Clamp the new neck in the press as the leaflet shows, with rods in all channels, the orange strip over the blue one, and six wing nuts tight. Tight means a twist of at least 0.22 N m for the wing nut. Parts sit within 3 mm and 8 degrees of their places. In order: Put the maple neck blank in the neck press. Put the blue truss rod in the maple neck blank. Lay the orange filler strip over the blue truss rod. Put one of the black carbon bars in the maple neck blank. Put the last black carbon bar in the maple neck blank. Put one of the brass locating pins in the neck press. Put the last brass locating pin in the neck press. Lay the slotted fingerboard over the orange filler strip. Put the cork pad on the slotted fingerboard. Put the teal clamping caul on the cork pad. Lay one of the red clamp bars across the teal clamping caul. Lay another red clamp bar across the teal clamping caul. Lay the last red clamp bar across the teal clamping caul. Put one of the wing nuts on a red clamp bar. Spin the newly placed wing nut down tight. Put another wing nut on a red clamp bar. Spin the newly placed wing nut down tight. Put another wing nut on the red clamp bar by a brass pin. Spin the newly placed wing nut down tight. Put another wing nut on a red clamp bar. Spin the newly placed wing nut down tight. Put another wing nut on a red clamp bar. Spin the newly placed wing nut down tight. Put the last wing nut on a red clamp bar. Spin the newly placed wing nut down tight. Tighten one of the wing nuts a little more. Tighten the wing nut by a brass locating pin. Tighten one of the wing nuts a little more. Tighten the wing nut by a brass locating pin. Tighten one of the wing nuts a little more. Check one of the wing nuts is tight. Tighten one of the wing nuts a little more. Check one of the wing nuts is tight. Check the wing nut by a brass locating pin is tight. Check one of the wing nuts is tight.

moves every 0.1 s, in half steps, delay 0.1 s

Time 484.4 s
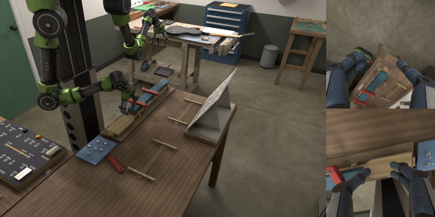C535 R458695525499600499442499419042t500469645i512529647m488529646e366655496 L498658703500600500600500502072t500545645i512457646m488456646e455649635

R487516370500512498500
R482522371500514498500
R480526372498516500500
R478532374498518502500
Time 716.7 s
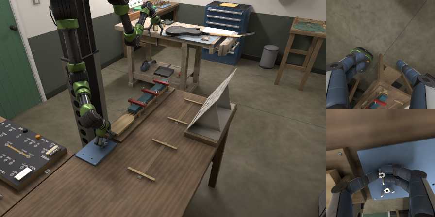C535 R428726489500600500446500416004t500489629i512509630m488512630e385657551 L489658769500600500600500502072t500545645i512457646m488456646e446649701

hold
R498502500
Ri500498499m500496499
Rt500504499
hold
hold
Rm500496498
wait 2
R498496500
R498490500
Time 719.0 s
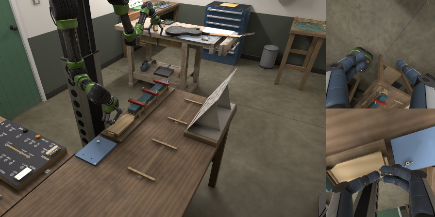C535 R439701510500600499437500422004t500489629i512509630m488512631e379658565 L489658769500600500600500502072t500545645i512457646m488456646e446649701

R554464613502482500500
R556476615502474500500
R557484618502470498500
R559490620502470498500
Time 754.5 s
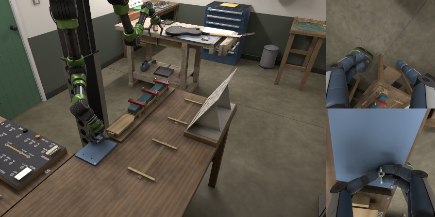C535 R418726492500600500402500519005t500487629i512510631m488509631e376657577 L489658769500600500600500502072t500545645i512457646m488456646e446649701

R498502500
hold
R498504500m500497499
hold
hold
R498502500
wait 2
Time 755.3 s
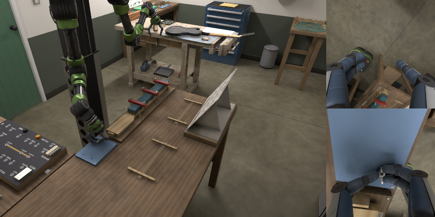C535 R418726492500600500402500519004t500489629i512510631m488510630e376657577 L489658769500600500600500502072t500545645i512457646m488456646e446649701

hold
R498496500
R500490498
R498482498
R498474498500498500500
R498466500500494500500
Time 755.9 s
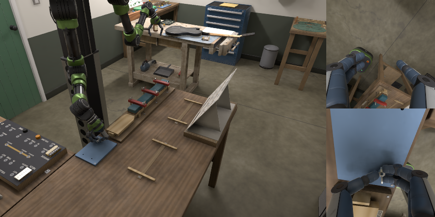C535 R418725492500600500402500519004t500489629i512510631m488510631e375657577 L489658769500600500600500502072t500545645i512457646m488456646e446649701

R501458504498486500500
R512448517500476500500
R527442533500468500500
R544436549500462500500
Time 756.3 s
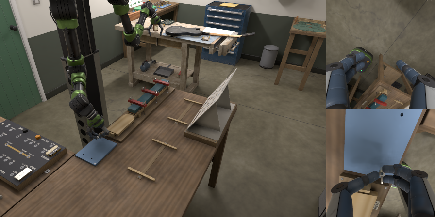C535 R419717494500600500401500510004t500489629i512510631m488510631e375657578 L489658769500600500600500502072t500545645i512457646m488456646e446649701

R558432562500458498500
R566430572502456498500
R568432579502456498500
R569436585502458500500
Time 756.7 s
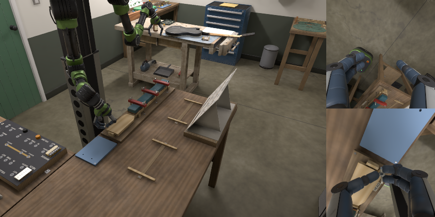C535 R429706504500600499401500486004t500489629i512510631m488510631e373657579 L489658769500600500600500502072t500545645i512457646m488456646e446649701

R567442593502458500500
R566454599502456498500
R565466603502456498500
R566478605502456498500
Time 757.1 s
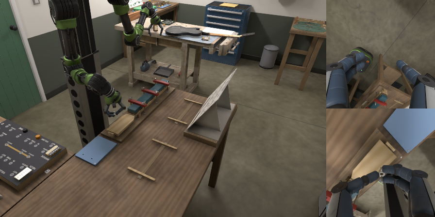C535 R440697520500600499407499462004t500489629i512510631m488510631e369657578 L489658769500600500600500502072t500545645i512457646m488456646e446649701

R568486608502458498500
R568490608502458498500
R567492610502460498500
R567494610502460498500
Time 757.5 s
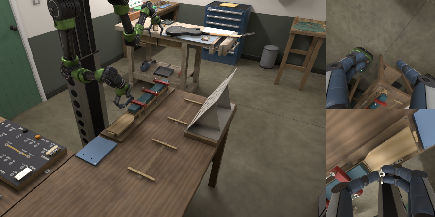C535 R451694538500600499419499441004t500489629i512510631m488509631e367657575 L489658769500600500600500502072t500545645i512457646m488456646e446649701

R567494610502460498500
R569494610502458498500
R567494612502458498500
R567496612502458498500
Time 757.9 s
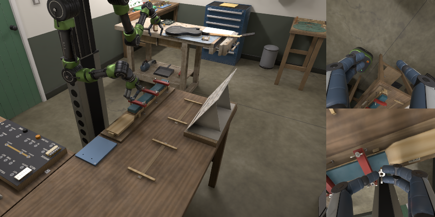C535 R463693557500600499436499423004t500489629i512510631m488509631e371658569 L489658769500600500600500502072t500545645i512457646m488456646e446649701

R567498612502460498500
R567498610502460498500
R569498610502460498500
R571498611502458498500
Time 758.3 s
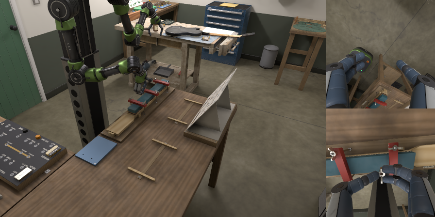C535 R474693575500600499455499410004t500489629i512510631m488509630e381658566 L489658769500600500600500502072t500545645i512457646m488456646e446649701

R571500611502458500500
R570504608502458500500
R570506606502460500500
R569508602502458498500
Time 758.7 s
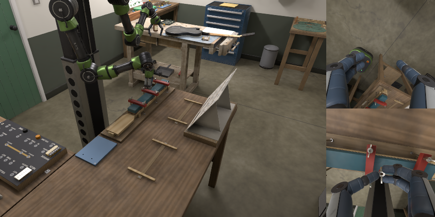C535 R486693594500600499478499402004t500489629i512510631m488509630e397656568 L489658769500600500600500502072t500545645i512457646m488456646e446649701

R569508600502458498500
R571510600502456498500
R575512601502458498500
R575514595502460498500
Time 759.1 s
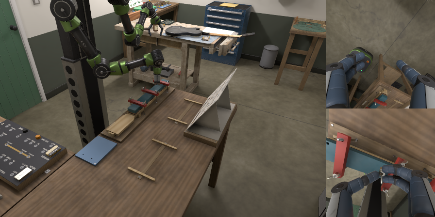C535 R499695611500600499503499400004t500489629i512510631m488509630e413651574 L489658769500600500600500502072t500545645i512457646m488456646e446649701

R568514587502462498500
R556512570502468498500
R541510554502474498500
R525506532t500503499i500496497m500497498
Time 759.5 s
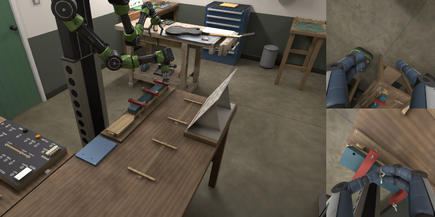C535 R510698625500600500524500403004t500489629i512510631m488509630e430641582 L489658769500600500600500502072t500545645i512457646m488456646e446649701

hold
hold
hold
hold
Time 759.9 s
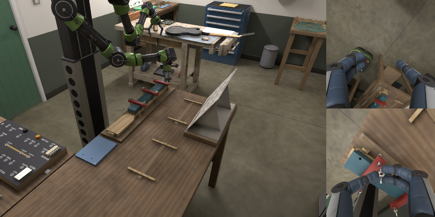C535 R513699628500600501529501404004t500488629i512510630m488509630e435637584 L489658769500600500600500502072t500545645i512457646m488456646e446649700

hold
R502498502502500500500
R505500505504500501500
R508500508508500502500
R508502508512500501500
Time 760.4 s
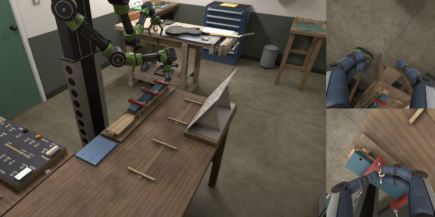C535 R513699629500600502529502404004t500488629i512510630m488509630e436637585 L489658769500600500600500502072t500545645i512457646m488456646e446649701

R507502506514500501500
R503502503514500501500
hold
R498500500508500502500
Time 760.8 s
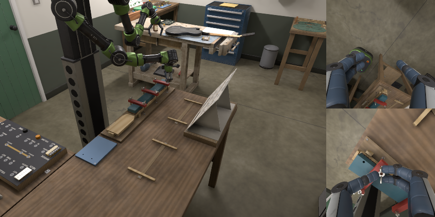C535 R515699630499600509529509405004t500488629i512510630m488509630e438635584 L489658769500600500600500502072t500545645i512457646m488456646e446649700

hold
hold
hold
hold
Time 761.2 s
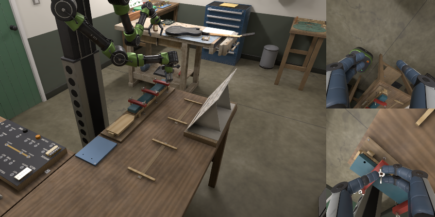C535 R515700630498599512528512405004t500488629i512510630m488509630e438635583 L489658769500600500600500502072t500545645i512457646m488456646e446649700

hold
R496500499
R496502499
R496504499
R496504499
hold
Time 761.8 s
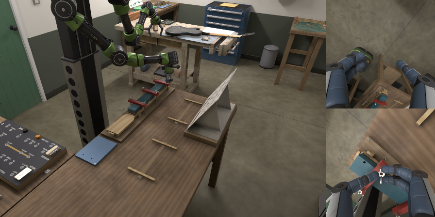C535 R515700630498599512528512405004t500488629i512510630m488509630e438635583 L489658769500600500600500502072t500545645i512457646m488456646e446649701

R496502499
hold
R496504499t500504498i500497499
R498504500
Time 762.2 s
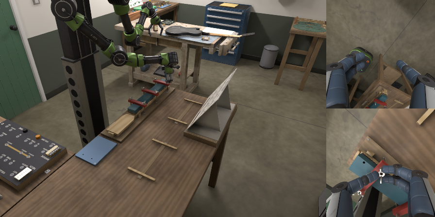C535 R515701630498599512528512405004t500488629i512510630m488509630e438635583 L489658769500600500600500502072t500545645i512457646m488456646e446649701

R498504500
R500504500
R498506500
R498506502
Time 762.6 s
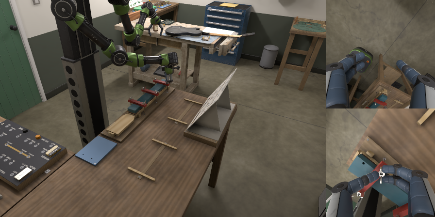C535 R515702630498599512528512405004t500489629i512510631m488509630e439635583 L489658769500600500600500502072t500545645i512457646m488456646e446649700

R498506500m500498499
Rt500503499i500497499m500499500
R498502500t500503498
R498502500m500498499
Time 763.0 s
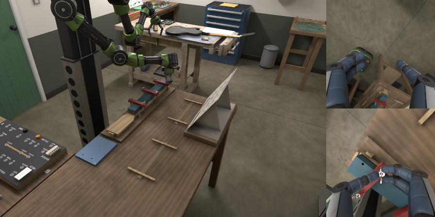C535 R515703630498599512528512405004t500489629i512511631m488509630e439634583 L489658769500600500600500502072t500545645i512457646m488456646e446649700

hold
R496502499i500496498
R498498500t500503498m500497498
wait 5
R498498500500514500500
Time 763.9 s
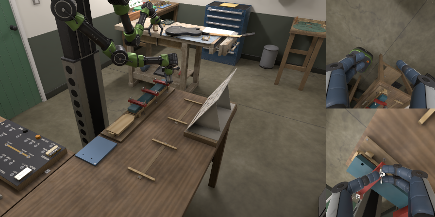C535 R515704630498599512528512405003t500489628i512510631m488509630e439634583 L489658769500600500600500502072t500545645i512457646m488456646e446649701

R498498502500528500500
R498498502500540500500
R498498502500544498500
R498500502500546498500
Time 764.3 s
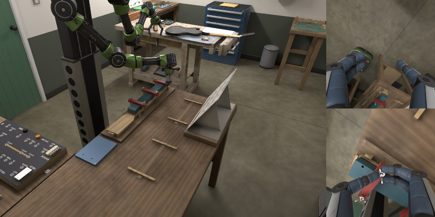C535 R515703630500599512513512402003t500490628i512510631m488510631e436637583 L489658769500600500600500502072t500545645i512457646m488456646e446649701

R498500502500546498500
R498500502500546500500
R497500503500546500500
R497500503500546500500
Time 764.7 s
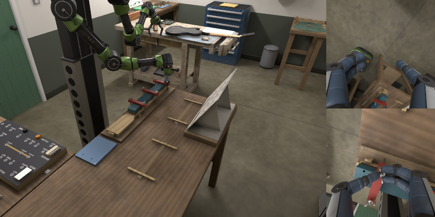C535 R515703630503599512487512402003t500490628i512510631m488511631e429642582 L489658769500600500600500502072t500545645i512457646m488456646e446649701

R498500502500546500500
R498500502500544500500t500501500m500495497
R498500502500544498500
R498500502500546498500
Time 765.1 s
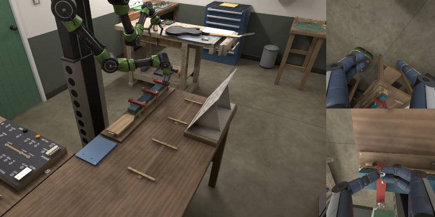C535 R515704630506599511462512408003t500490628i512510631m488511631e424645581 L489658769500600500600500502072t500545645i512457646m488456646e446649701

R497500503500546500500
R498500502500546500500
R498500502498546500500
R498500502498546500500
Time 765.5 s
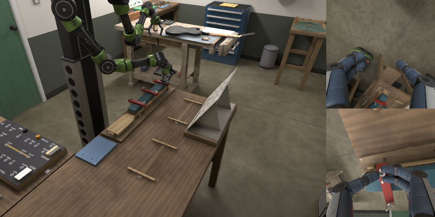C535 R516703630508599509439512421003t500490628i512510631m488511630e420647581 L489658769500600500600500502072t500545645i512457646m488456646e446649701

R499500504500544500500
R499500504500530498500
R497500503500516498500
hold
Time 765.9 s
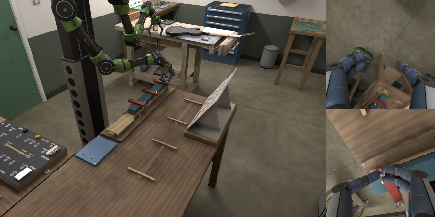C535 R516704630510599507424512437003t500490628i512510631m488511630e417649582 L489658769500600500600500502072t500545645i512457646m488456646e446649701

hold
hold
R497498503498498502500t500501500m500496498
R498496502498494502500i500499499m500498499
R497490497497482503500t500499500i500501500m500501500
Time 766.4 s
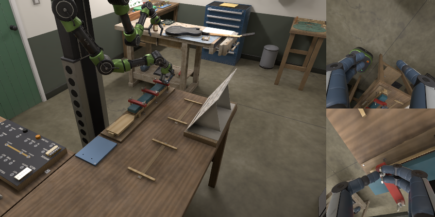C535 R516703630511599507423512438003t500490628i512510631m488511630e416649582 L489658769500600500600500502072t500545645i512457646m488456646e446649701

R496484491495470505500t500498500i500502500m500502500
R496478481492460506500t500496500i500503500m500504500
R496478472492456506500t500495500i500505500m500505500
R495482466492456506500t500487501i500512500m500512500
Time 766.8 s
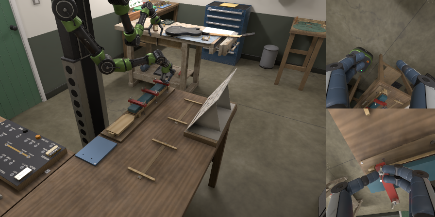C535 R516702629508600505432509427007t500488628i512512631m488512630e419648582 L489658769500600500600500502072t500545645i512457646m488456646e446649701

R495488466492456506500t500480502i500519501m500519502
R496492470494456507500t500474513i500525512m500525513
R498494475494458507500t500476515i500526515m500526515
R496496481495462505500m500518512
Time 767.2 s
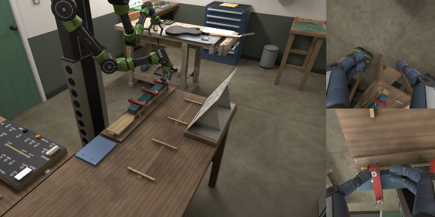C535 R515699624503600502453503412043t500469632i512529634m488530634e423646581 L489658769500600500600500502072t500545645i512457646m488456646e446649701

R497498487495470505500t500490506
R497498493497480503500i500503502
R497498497
hold
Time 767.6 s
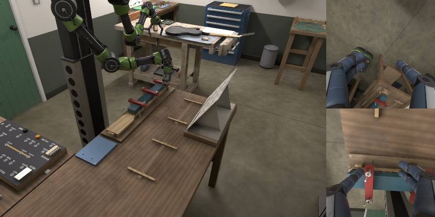C535 R515699621500600499470500405079t500452645i512548646m488548646e426644580 L489658769500600500600500502072t500545645i512457646m488456646e446649701

hold
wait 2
R497498495
R498498489
R499496485
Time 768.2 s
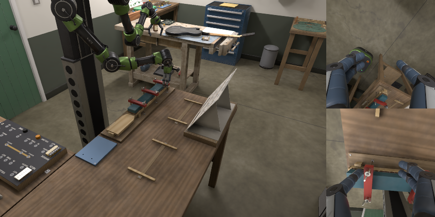C535 R515699621500600499472499404080t500451645i512548647m488548646e427644580 L489658769500600500600500502072t500545645i512457646m488456646e446649701

R499496485
R499496485
R500496484
R500498484
